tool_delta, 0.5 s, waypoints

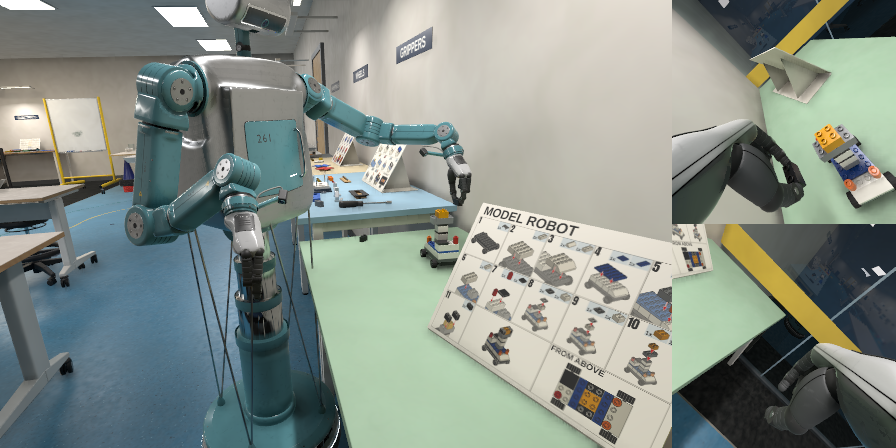R -157 291 639, 0 100 -1, 22 -1 -98, 15, tips 15 26 124, 15 68 125, 7 44 74. L 380 264 1197, 1 100 0, -28 0 96, 15, tips 15 -25 124, 17 -65 125, 6 -45 63. Base. Camera 458, -1 27 96, 100 4 0

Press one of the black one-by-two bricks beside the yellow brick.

R500500500500500500499t500500500i500500500m500500500 L544473499499500519485t503479494i501520493m500500500
